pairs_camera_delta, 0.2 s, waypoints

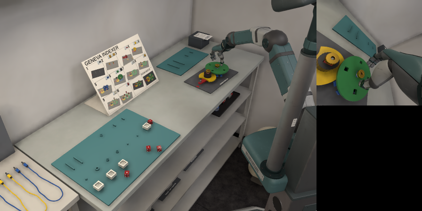R 358 -267 1796, 15 69 71, -50 -57 66, 57, tips 15 13 125, 24 84 126, 6 84 125. Base. Camera 960, -1 -80 -60

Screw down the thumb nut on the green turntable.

position x=-1 y=+3 z=+3 rotation rx=+1.5 ry=-0.8 rz=-3.1 grip=-12 thumb thumb_x=+0 thumb_y=+3 thumb_z=+0 index index_x=+0 index_y=-10 index_z=+0 middle middle_x=+0 middle_y=-6 middle_z=+0 | base forward=+0 left=+0 turn_left=+0.0
